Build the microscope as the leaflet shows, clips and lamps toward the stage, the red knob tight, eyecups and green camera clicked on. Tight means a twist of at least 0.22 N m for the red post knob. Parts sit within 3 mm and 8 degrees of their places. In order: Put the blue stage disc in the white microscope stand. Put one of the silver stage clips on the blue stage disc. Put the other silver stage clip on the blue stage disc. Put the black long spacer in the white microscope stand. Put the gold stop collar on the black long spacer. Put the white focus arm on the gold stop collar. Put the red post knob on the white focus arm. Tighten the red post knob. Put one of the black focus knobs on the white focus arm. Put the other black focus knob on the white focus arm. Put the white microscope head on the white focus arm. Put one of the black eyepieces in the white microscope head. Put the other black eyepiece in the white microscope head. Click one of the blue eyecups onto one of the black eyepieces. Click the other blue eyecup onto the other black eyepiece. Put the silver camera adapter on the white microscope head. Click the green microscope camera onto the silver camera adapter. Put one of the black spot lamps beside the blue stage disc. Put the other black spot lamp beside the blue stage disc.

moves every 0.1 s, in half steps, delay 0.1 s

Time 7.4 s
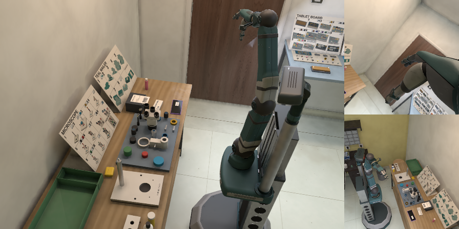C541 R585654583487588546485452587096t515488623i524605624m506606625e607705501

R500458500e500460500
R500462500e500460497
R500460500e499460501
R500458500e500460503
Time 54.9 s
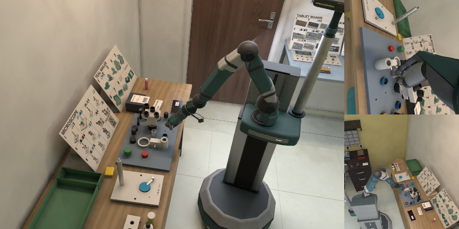C541 R512792552481592533412499453002t515537624i525555626m506554625e595669552

R479514426499484499500
R471530433497488503500
R475528443499490504500
R484518454499492504500
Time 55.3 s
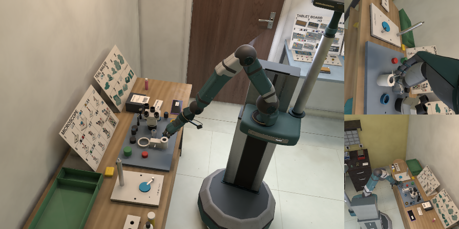C541 R506796538478592531417498445002t515537624i524555626m506554625e588673547

R493508467499494501500
R499500476500496500500
hold
R500500494
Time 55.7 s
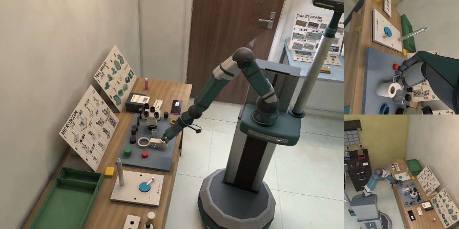C541 R505797533476592530419498442002t515537624i524555626m506554625e587674545

R500500497499500501500
hold
R500500500500500500500
B501500500
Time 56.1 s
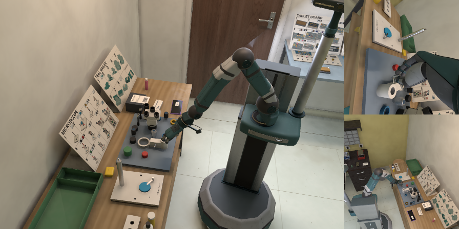C541 R505797533476592529418497442002t515537624i524555626m506554625e587674545

B508500500
B521500500
B536500500
B547500500
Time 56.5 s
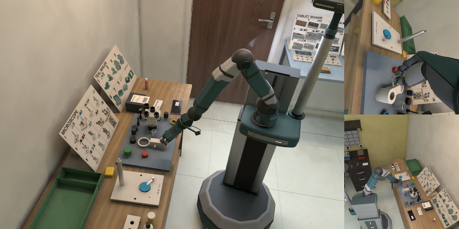C541 R503797527476592529419497442002t515537624i524555626m506554625e586674541

B554500500
B557500500
B555500500
B548500500
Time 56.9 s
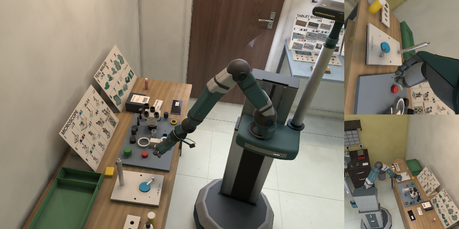C541 R494797505476592530419497442002t515537624i524555626m506554625e577674520

B537500500
B524500500
hold
hold
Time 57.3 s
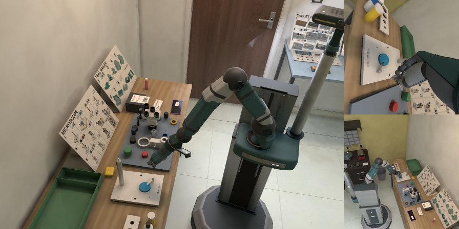C541 R489797491476592530418497442002t515537624i524555626m506554625e571674504

R503498503
hold
hold
hold
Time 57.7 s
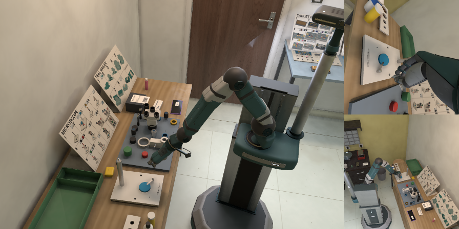C541 R490797492476592530419497442002t515537624i524555626m506554625e571674504

R500500494
R494502459496496499500i497489496
R484506421492494497500
R480514396494488497500
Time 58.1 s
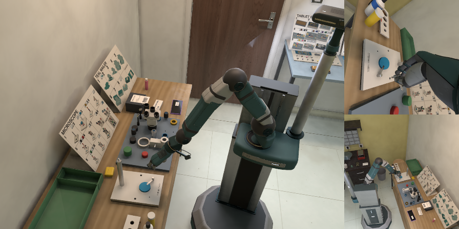C541 R489798486476593527420497441002t515537624i524555626m506554625e571675502

R481522388496482499500
R483534402499482501500
R487544423499486501500
R494550453499492501500
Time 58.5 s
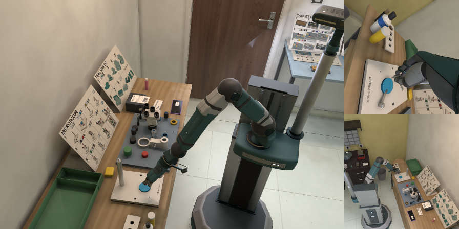C541 R484804465474594523427496432002t515537624i524555626m506553625e565681493

R499550479
R502538493
R501524499
R501512499
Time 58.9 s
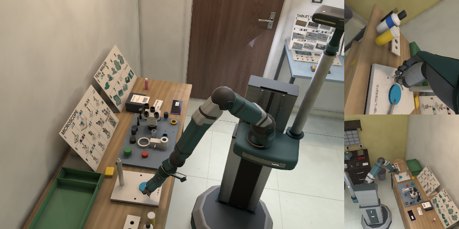C541 R484813460473594521428495430002t515537624i524555626m506553625e559688489

hold
Rt502512496m500497499
hold
hold
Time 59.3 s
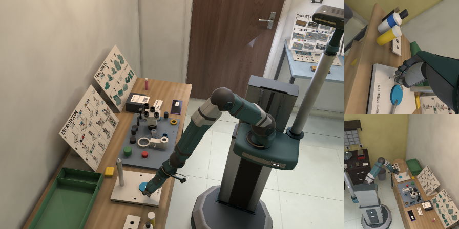C541 R484814460473594521429495430002t515537624i524555626m506554625e558689488

R499502501496506496500
R497506503490512493500
R497506503492512494500
R499504501494508497500
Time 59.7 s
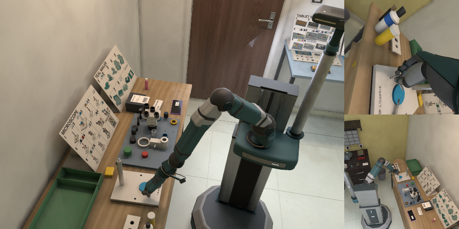C541 R484815461477596519424495435002t515537624i524555626m506554625e558690488

hold
hold
hold
R500508500
R500516500
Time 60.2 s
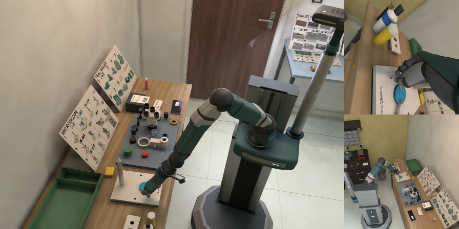C541 R484816461478596518423494437002t515537624i524555626m506554625e557691488

R499512501
hold
hold
hold
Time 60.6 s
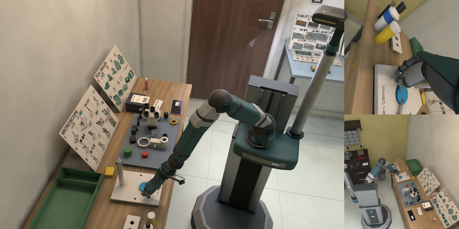C541 R483818461478596518423494437002t515537624i524555626m506554625e556692488

R500508500
R500514500
R500510500
hold
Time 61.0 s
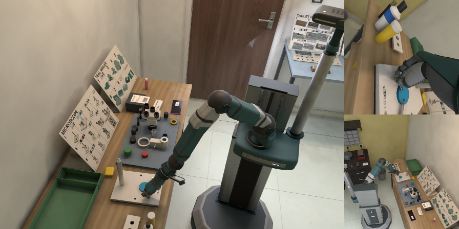C541 R483819461479596518423495437002t515537624i524555626m506554625e555693488

R500502500
R500502500
Rt502509498i498492497m500497499
Rt501503499i499497499m500499500
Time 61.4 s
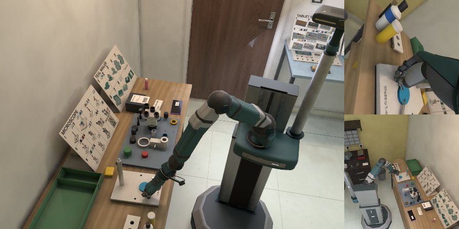C541 R484819461478596518423494437002t515537624i524555626m506554625e555693488

R500500500t500499500i500501500m500501500
R500498500t500497500i500503500m500504500
R499496501t500496500i500506500m500506500
R499482501t500489500i500514499m500513500
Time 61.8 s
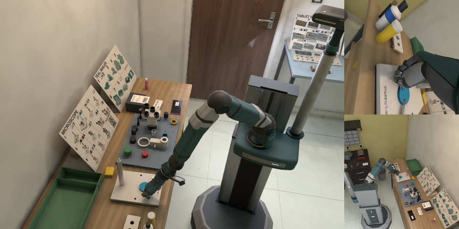C541 R484819461478596518423494437006t515534624i524557626m506555625e556693488

R500468500t500492500i500511499
R501470499t500496500i500506499m500507500
R500482500
R499492501i500499500
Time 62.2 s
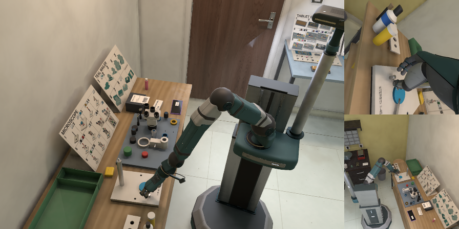C541 R484814461478596518423494437027t515526624i524568625m506567625e558689489

R500496500m501500500
hold
hold
R498460510501502499500t500494500i500506500m500506500
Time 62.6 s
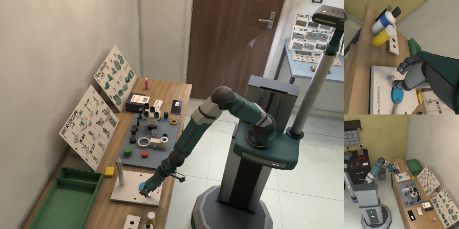C541 R484813461478596518423494437026t515526624i524567625m507568625e559689489

R497420525501504499500t500489500i500511500m500511500
R495404555501510501500
R492410583501514501500
R489424603503518500500
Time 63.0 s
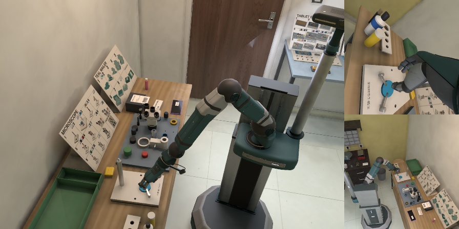C541 R483799467479596519421494439044t515517624i524577625m507577625e566680494

R486434614503520500500
R487444621503522500500
R487452627504522499500
R488456631504524499500
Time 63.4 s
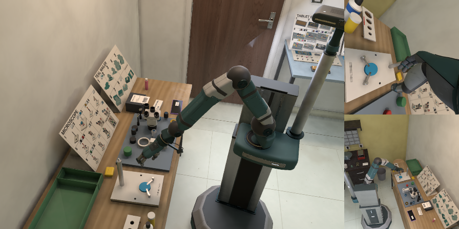C541 R480784490482596523413495452048t515515624i524578625m507579625e575672505

R489458633503524497500
R489460633503524497500
R489466636503524497500
R489472638504524499500
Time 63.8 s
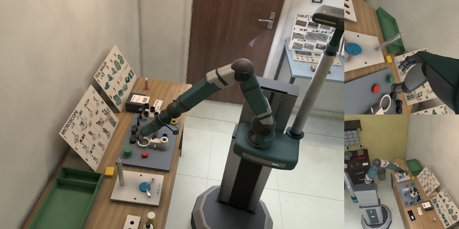C541 R478775517488595527405497468048t515515624i524578625m507579625e579669513

R491476640503524500500
R492480638501524499500
R494486640503522497500
R492494641504520499500
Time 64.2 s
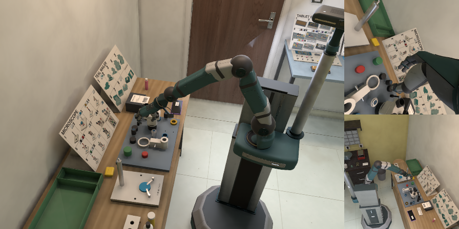C541 R476769546494595530401498485048t515515624i524578625m507579625e579670521

R492498641503520500500
R494504640503520500500
R495512639503518500500
R494524634503518500500
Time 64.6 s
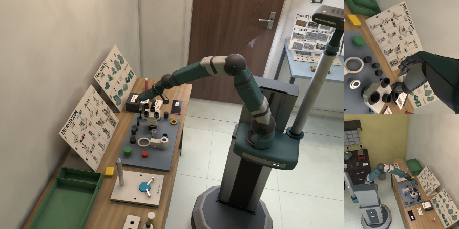C541 R474768575500595532400500501048t515515624i524578625m507579625e574675531

R494538626503516500500
R496554605503512500500
R497566575503508500500
R501566541
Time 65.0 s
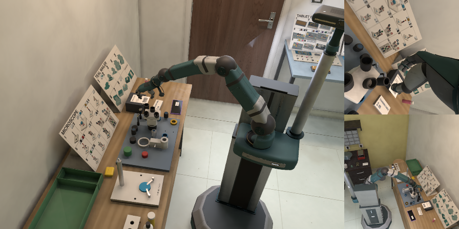C541 R473776600505594533401501512048t515515624i524578625m507579625e567685543

R503560517
R501544504
R500526500
R500512500
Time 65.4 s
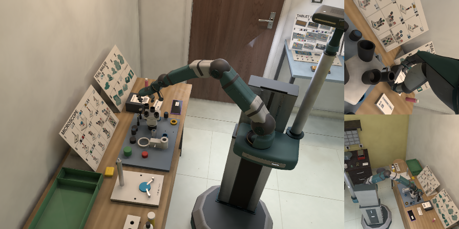C541 R473788606505594534401500514048t515515624i524578625m507579625e563691547

hold
hold
hold
R497518500
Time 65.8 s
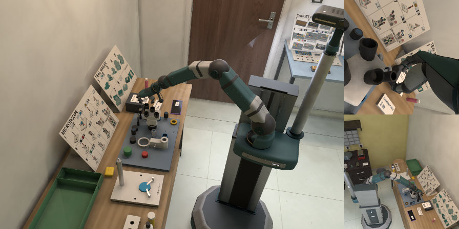C541 R473790606505594534401500514048t515515624i524578625m507579625e562692548

R497536500
R497536500
R500524500
R501512499
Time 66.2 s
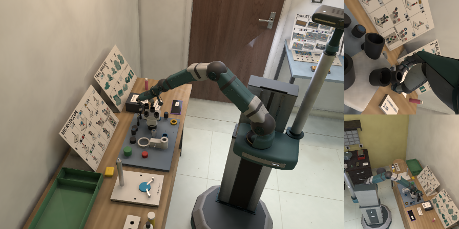C541 R472796606505594534401500514048t515515624i524578625m507579625e560695549

hold
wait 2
Rt500506500i500495500m500495500
hold
Ri500495500m500495500
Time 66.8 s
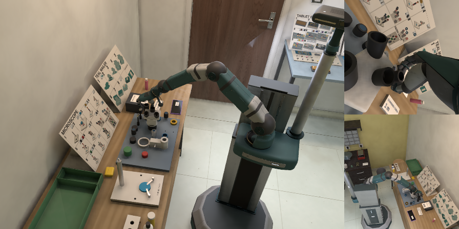C541 R473797606505594534401500514046t515516624i524577625m507578625e560696549

Rt500504500i500495500m500495500
Rt500504500i500496500m500495500
Rt500504500i500495500m500495500
Rt500504500i500495500m500495500
